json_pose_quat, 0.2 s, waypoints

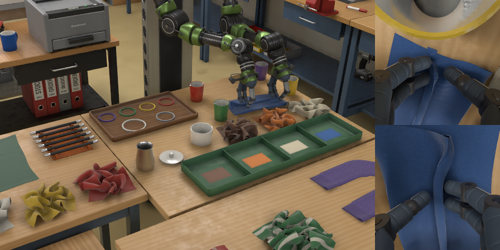R 615 124 17, -1 0 -100, -100 -9 1, 16, tips 0 -17 145, 12 17 147, -12 16 146. L 601 282 18, -1 0 -100, 95 31 -1, 15, tips 0 16 145, 12 -16 146, -12 -16 146. Base. Camera 2314 -736 1003, -81 29 -50, 32 95 1
{"right": {"position": [0.615, 0.124, 0.017], "rotation": [0.006, 0.738, -0.675, -0.004], "gripper": 0.016, "thumb": [0.000, -0.017, 0.145], "index": [0.012, 0.017, 0.147], "middle": [-0.012, 0.016, 0.146]}, "left": {"position": [0.601, 0.282, 0.018], "rotation": [0.004, -0.586, -0.810, 0.005], "gripper": 0.015, "thumb": [0.000, 0.016, 0.145], "index": [0.012, -0.016, 0.146], "middle": [-0.012, -0.016, 0.146]}, "base": [0.000, 0.000, 0.000]}

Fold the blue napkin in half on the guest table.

{"right": {"position": [0.614, 0.124, 0.013], "rotation": [0.007, 0.738, -0.675, -0.006], "gripper": 0.019, "thumb": [0.000, -0.019, 0.146]}, "left": {"position": [0.600, 0.282, 0.014], "rotation": [0.007, -0.586, -0.810, 0.009], "gripper": 0.019, "thumb": [0.000, 0.020, 0.146]}}
